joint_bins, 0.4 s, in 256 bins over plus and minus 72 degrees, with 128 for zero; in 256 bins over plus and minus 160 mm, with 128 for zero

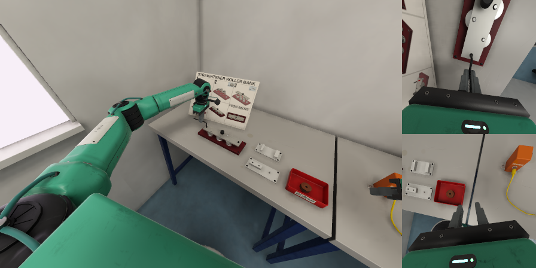R joints 74 87 -67 132 -103 75 41, 479 -398 192, 44 4 -90, 9 -100 0, 30. L joints 79 32 -77 65 -102 92 -68, 744 271 84, 0 1 -100, -99 16 0, 4. Torso joints 643. Base. Camera 132 29 580, 68 27 -68, 37 -93 0

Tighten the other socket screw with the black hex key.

128 128 128 128 128 128 128 69 129 126 127 124 129 127 104 0 128 128 128 128
